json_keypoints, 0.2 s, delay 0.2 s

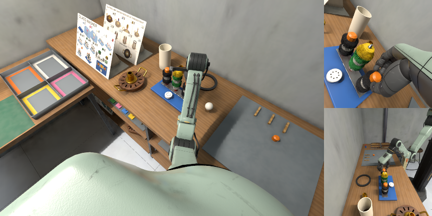R 621 335 157, 1 -1 -100, 88 48 0, 33, tips 18 31 148, 31 82 150, 8 83 149, -13 48 75. Base. Camera 83 48 767, 42 38 -82, 67 -74 0
{"arm": {"points": [620.0, 336.1, 277.3, 597.5, 322.0, 157.4, 644.0, 347.2, 157.3], "thumb": [18.4, 30.6, 148.0], "index": [30.7, 82.2, 149.7], "middle": [7.8, 82.8, 148.8], "ring": [-13.5, 48.4, 75.1]}, "base": [0.0, 0.0, 0.000]}

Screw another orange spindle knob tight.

{"arm": {"points": [620.5, 333.7, 277.3, 607.9, 315.1, 157.3, 634.5, 351.2, 157.3], "thumb": [19.5, 34.6, 148.5], "index": [30.7, 78.2, 150.2], "middle": [7.8, 79.0, 149.4], "ring": [-13.5, 48.4, 80.1]}}
